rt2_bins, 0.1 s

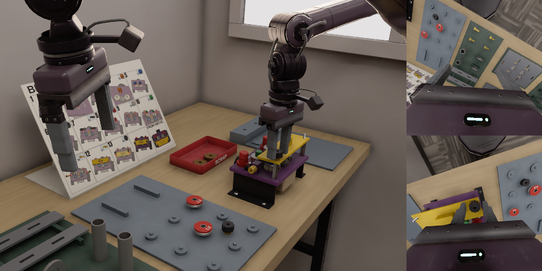R 442 -207 136, 0 0 -100, 20 98 0, 38. L 523 286 304, -4 -14 -99, -36 93 -11, 110. Base. Camera 85 652 541, 51 -77 -38, -82 -57 3

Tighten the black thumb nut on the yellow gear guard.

0 128 128 128 128 128 151 164 128 128 128 128 128 128 0 128 128 128
